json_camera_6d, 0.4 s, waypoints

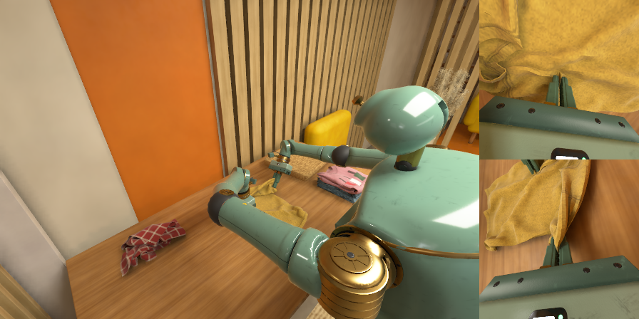R 173 130 1125, -37 92 -9, -64 -18 75, 4. L 24 245 977, 12 84 54, 63 35 -69, 5. Base. Camera 1477, -6 -87 -50
{"right": {"position": [0.173, 0.130, 1.125], "rotation": [-0.672, -0.335, -0.660, -0.641, -0.181, 0.746], "gripper": 0.004}, "left": {"position": [0.024, 0.245, 0.977], "rotation": [0.764, -0.422, 0.489, 0.634, 0.350, -0.689], "gripper": 0.005}, "base": [0.000, 0.000, 0.000]}

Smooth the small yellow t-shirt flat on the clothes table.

{"right": {"position": [0.173, 0.130, 1.126], "rotation": [-0.673, -0.336, -0.659, -0.641, -0.180, 0.746], "gripper": 0.002}, "left": {"position": [0.024, 0.245, 0.977], "rotation": [0.764, -0.422, 0.489, 0.634, 0.350, -0.689], "gripper": 0.000}, "base": [0.000, 0.000, 0.000]}
